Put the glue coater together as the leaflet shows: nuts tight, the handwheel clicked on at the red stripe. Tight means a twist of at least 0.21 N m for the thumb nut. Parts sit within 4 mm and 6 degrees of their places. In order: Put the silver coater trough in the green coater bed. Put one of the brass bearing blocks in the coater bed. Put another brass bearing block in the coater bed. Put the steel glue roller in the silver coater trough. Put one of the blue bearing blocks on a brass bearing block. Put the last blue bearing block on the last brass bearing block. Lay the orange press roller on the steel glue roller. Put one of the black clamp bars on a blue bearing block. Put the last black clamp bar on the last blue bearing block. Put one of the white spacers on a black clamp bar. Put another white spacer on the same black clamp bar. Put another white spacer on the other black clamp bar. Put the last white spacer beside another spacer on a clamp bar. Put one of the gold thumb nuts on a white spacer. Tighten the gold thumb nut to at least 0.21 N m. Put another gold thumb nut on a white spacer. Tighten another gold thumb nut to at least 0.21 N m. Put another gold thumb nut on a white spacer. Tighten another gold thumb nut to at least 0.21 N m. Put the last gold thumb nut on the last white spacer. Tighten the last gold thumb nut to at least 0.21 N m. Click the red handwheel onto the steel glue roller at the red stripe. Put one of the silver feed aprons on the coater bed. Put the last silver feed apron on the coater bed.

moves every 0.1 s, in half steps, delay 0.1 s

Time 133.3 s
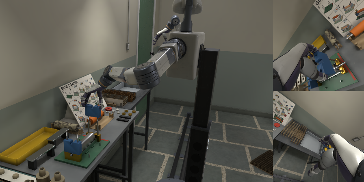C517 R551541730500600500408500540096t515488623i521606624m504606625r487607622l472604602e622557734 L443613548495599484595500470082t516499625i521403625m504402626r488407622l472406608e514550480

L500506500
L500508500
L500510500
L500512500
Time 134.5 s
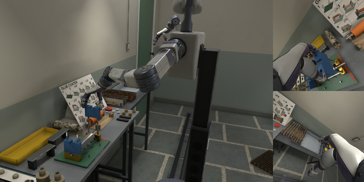C517 R551541730500600500408500540096t515488623i521606624m504606625r487607622l472604602e622557734 L443614548495598483596500471082t516500625i521403625m504403626r488407622l472406608e515553480

L499498499
L500498497
hold
L503500500500502500500
L503502500
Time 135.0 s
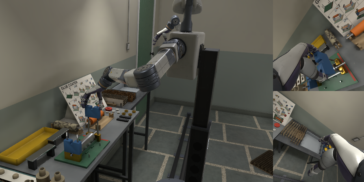C517 R551541730500600500408500540096t515488623i521606624m504606625r487607622l472604602e622557734 L443614548495598483596500471082t516500625i521403625m504403626r488407622l472406608e515551480

L501504499t500469499i500523501m500511500
L500506500
L500510500
L500510500
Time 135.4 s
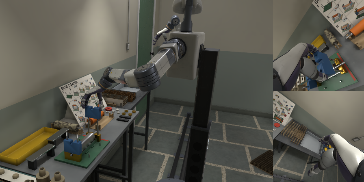C517 R551541730500600500408500540096t515488623i521606624m504606625r487607622l472604602e622557734 L443615548495598483595500470082t515500625i522403625m504403626r488407622l472406608e515552480

L500510500
L499510501
L499510501
L500510500
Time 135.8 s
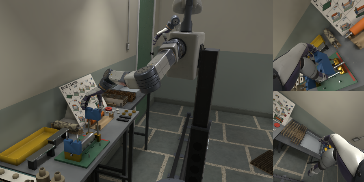C517 R551541730500600500408500540096t515488623i521606624m504606625r487607622l472604602e622557734 L443618548495598483595500470082t515500625i522403625m504403626r488407622l472406608e515555480

L500510500
L500510500
L500512500
L500516500
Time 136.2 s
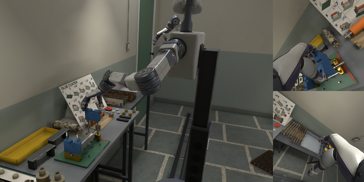C517 R551541730500600500408500540096t515488623i521606624m504606625r487607622l472604602e622557734 L443619548494598483595501470082t515500625i522404626m504403625r488407622l472406608e516556481

L499500499
hold
L497498500500500500500t503469499i499523501
hold
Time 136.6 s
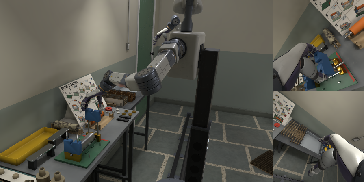C517 R551541730500600500408500540096t515488623i521606624m504606625r487607622l472604602e622557734 L443620548495598483595500470082t514500625i522404626m504403626r488407622l472406608e516556481

hold
hold
hold
L499502499
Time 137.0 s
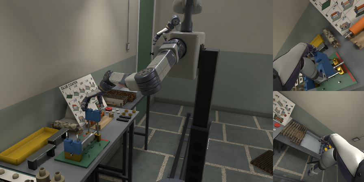C517 R551541730500600500408500540096t515488623i521606624m504606625r487607622l472604602e622557734 L443619548494598483595501470082t516500625i521404626m504403626r488407622l472406608e516556481

L500504497
L501506499
L501510501
L501512501
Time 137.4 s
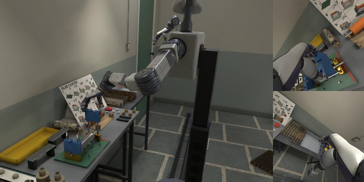C517 R551541730500600500408500540096t515488623i521606624m504606625r487607622l472604602e622557734 L443621548494598483595500470082t516500625i521404626m504403626r488407622l472406608e516557481

L500510500
L500510500
L500512500
L500510500
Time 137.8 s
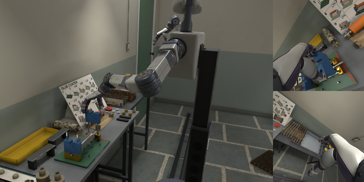C517 R551541730500600500408500540096t515488623i521606624m504606625r487607622l472604602e622557734 L443623548494598483595500470082t516500625i521404626m504403626r488407622l472406608e517559481

L500510500
L501510501
L503512500
L501510499
